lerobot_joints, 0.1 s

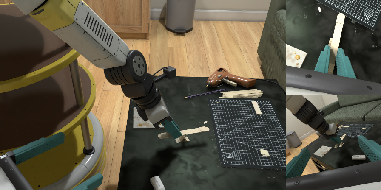R joints 30 94 10 64 47 78 32, 579 -64 202, -6 99 -16, 99 4 -12, 110. L joints -35 103 -42 97 155 11 124, 555 245 52, 24 44 -86, 87 -49 -1, 17. Camera 916 -197 618, -59 53 -61, 67 74 0
{"right_j1.pos": 29.9, "right_j2.pos": 94.0, "right_j3.pos": 10.1, "right_j4.pos": 63.6, "right_j5.pos": 47.3, "right_j6.pos": 77.7, "right_j7.pos": 31.7, "right_grip.pos": 100, "left_j1.pos": -34.6, "left_j2.pos": 102.5, "left_j3.pos": -42.2, "left_j4.pos": 97.0, "left_j5.pos": 154.7, "left_j6.pos": 10.9, "left_j7.pos": 124.4, "left_grip.pos": 15}

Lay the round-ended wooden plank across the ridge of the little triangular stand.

{"right_j1.pos": 29.9, "right_j2.pos": 94.0, "right_j3.pos": 10.1, "right_j4.pos": 63.6, "right_j5.pos": 47.3, "right_j6.pos": 77.7, "right_j7.pos": 31.7, "right_grip.pos": 100, "left_j1.pos": -34.8, "left_j2.pos": 104.6, "left_j3.pos": -43.0, "left_j4.pos": 95.7, "left_j5.pos": 151.8, "left_j6.pos": 11.4, "left_j7.pos": 129.3, "left_grip.pos": 11}
